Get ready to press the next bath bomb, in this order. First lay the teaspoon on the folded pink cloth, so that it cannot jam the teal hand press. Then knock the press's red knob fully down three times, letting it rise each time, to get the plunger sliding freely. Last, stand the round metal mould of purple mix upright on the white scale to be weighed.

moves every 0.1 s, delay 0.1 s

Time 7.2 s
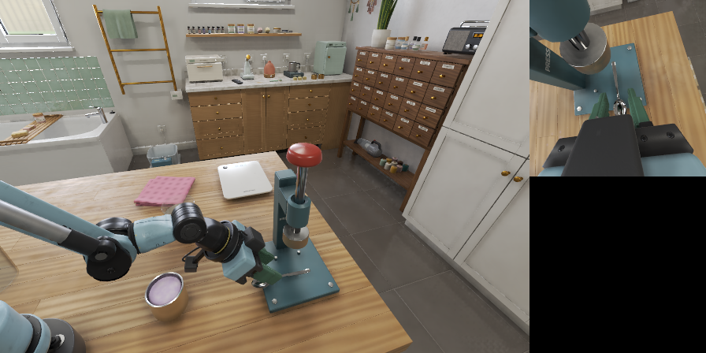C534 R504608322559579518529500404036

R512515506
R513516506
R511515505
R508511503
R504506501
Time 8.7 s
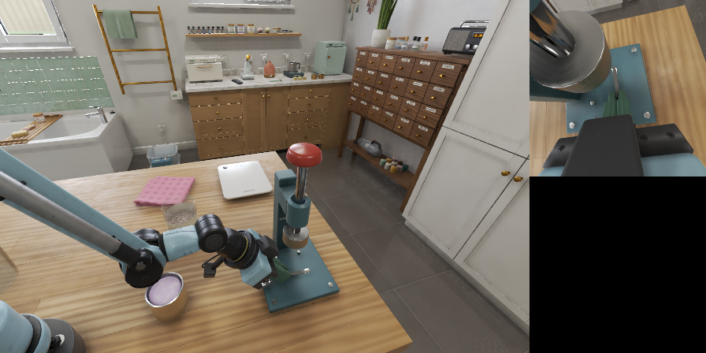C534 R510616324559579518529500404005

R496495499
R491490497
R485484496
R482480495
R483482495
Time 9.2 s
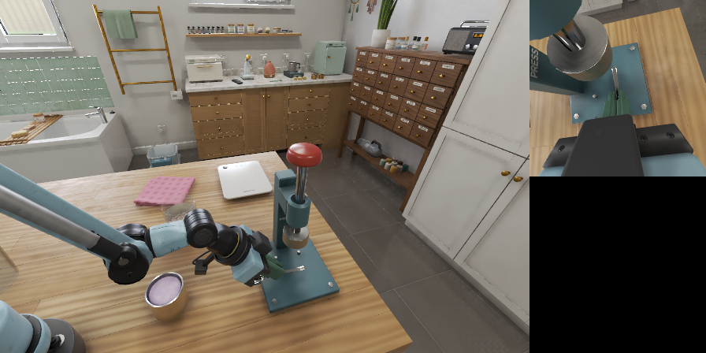C534 R505609323559579518529500404005

R487487496
R493493498
hold
hold
hold
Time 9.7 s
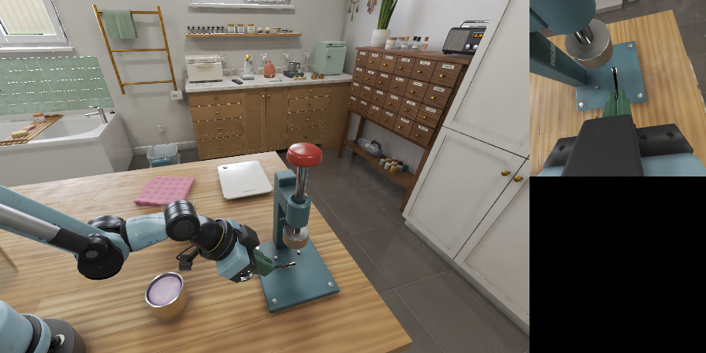C534 R501606322559579518529500404005

R490494500500499500500
R478487501500497500500
R467480509500493500500
R461477520500488500500
R459477530500485500500
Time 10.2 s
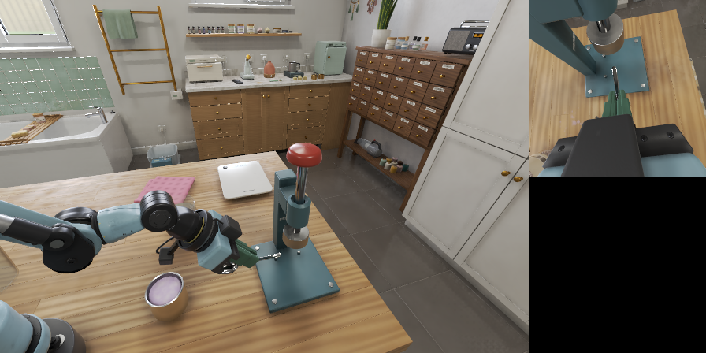C534 R489598326557579523538500407005

R460478537500484500500
R461481541500484500500
R462483543501485500500
R463486544501485500500
R462488546501484501500
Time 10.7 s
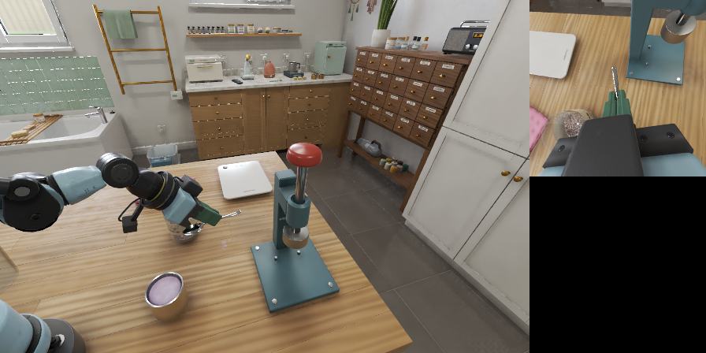C534 R468588347549579538561499421005

R462491546500484501500
R463494547500484500500
R463497547500484500500
R462499547501484501500
R461502547501484501500
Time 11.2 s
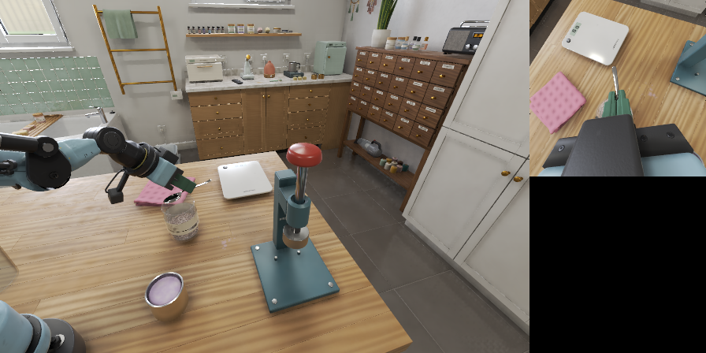C534 R448586371536579550581499442005

R461505546500484500500
R462508546500485500500
R462512546500484501500
R463517543500484501500
R463522541501484500500
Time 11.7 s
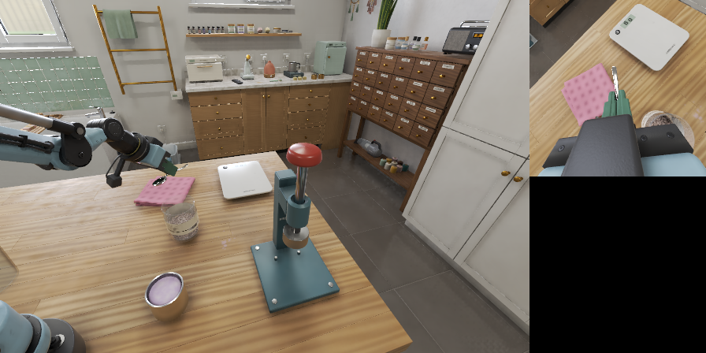C534 R428591394521579557594500466005

R466529538501485500500
R470535534500485500500
R478538524500487500500
R486537514500490501500
R493529506
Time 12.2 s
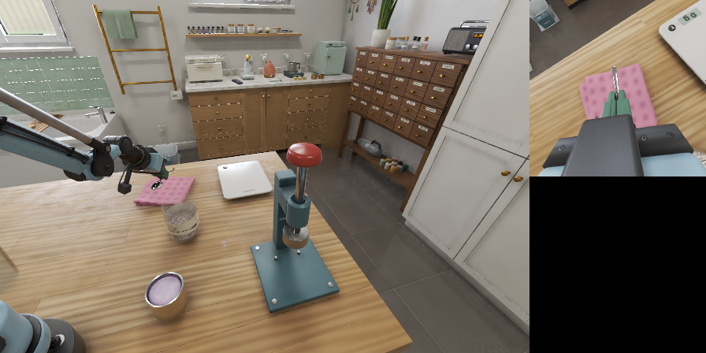C534 R415608409507579562599500490005

R498520502499498500521
R500510500
R501504500500500500500
hold
hold
